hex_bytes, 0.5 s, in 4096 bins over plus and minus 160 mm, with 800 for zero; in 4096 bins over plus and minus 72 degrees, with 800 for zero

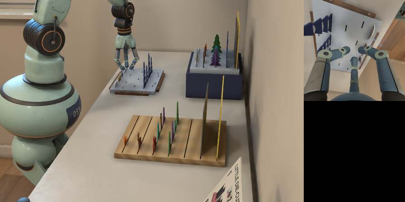R -127 615 1677, 1 100 0, -91 1 40, 23, tips 0 -20 146, 17 9 146, -17 10 146. Base. Camera 712, -1 43 90, 100 3 0

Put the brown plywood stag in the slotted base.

C124037B380380AB80D57800800800800800800800800800800800800
